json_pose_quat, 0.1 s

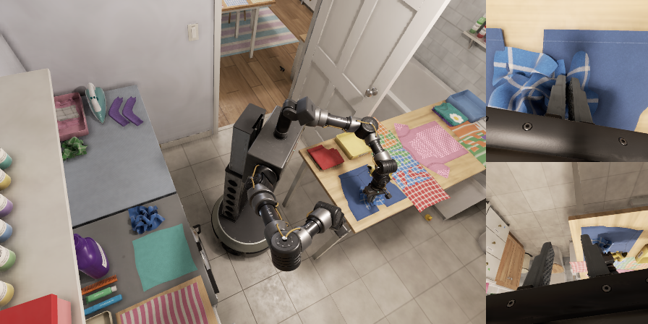R 467 -219 1070, 35 36 -87, -81 58 -8, 38. L 655 176 834, 21 -12 -97, -76 -64 -9, 6. Base. Camera 182 -870 2238, -18 53 -83, 89 45 9
{"right": {"position": [0.467, -0.219, 1.070], "rotation": [0.246, -0.449, 0.856, 0.080], "gripper": 0.038}, "left": {"position": [0.655, 0.176, 0.834], "rotation": [0.007, 0.898, -0.424, 0.121], "gripper": 0.006}, "base": [0.000, 0.000, 0.000]}

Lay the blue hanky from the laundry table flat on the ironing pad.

{"left": {"position": [0.655, 0.176, 0.835], "rotation": [0.007, 0.897, -0.424, 0.122], "gripper": 0.003}}
